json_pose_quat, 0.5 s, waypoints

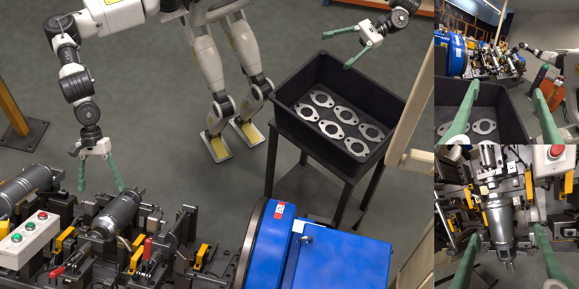R 561 -777 1009, 57 -22 -79, -59 -78 -21, 124. L 516 134 1099, -2 -100 -7, -99 1 15, 124. Camera 1472 -811 2466, -50 24 -83, 48 88 -3
{"right": {"position": [0.561, -0.777, 1.009], "rotation": [0.004, 0.888, -0.330, 0.321], "gripper": 0.124}, "left": {"position": [0.516, 0.134, 1.099], "rotation": [0.522, 0.550, -0.483, 0.438], "gripper": 0.124}}

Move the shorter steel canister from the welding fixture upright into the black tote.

{"right": {"position": [0.592, -0.771, 0.993], "rotation": [-0.012, 0.894, -0.323, 0.310]}, "left": {"position": [0.516, 0.134, 1.100], "rotation": [0.523, 0.549, -0.483, 0.438]}}
